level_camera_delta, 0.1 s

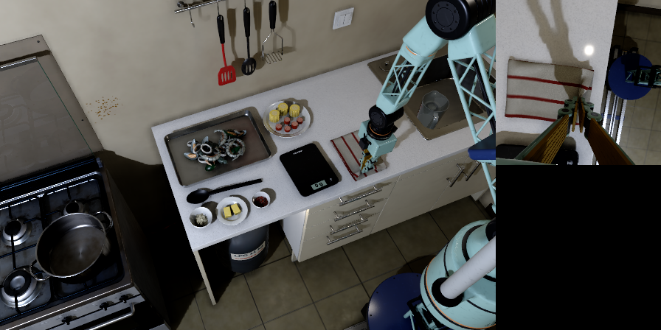R 427 1452 931, 0 100 0, 36 0 -93, 3. Base. Camera 1537, -3 84 55, 100 3 0

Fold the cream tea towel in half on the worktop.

R500497501500500500502
